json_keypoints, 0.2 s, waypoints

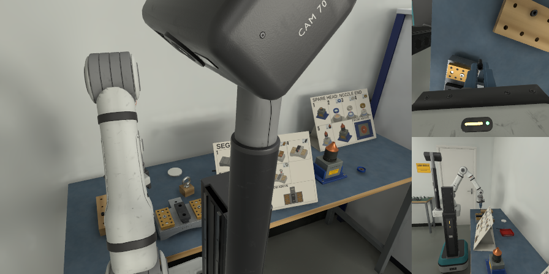R -14 -431 136, 0 -1 -100, 36 -93 1, 10. Base. Camera 79 369 806, -36 -81 -47, -91 41 0
{"arm": {"points": [-13.8, -430.3, 256.3, -19.1, -417.1, 136.2, -8.2, -445.4, 136.4]}, "base": [0.0, 0.0, 0.000]}

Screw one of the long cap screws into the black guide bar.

{"arm": {"points": [-98.6, -391.7, 266.6, -105.6, -384.0, 146.6, -93.4, -400.5, 146.6]}}
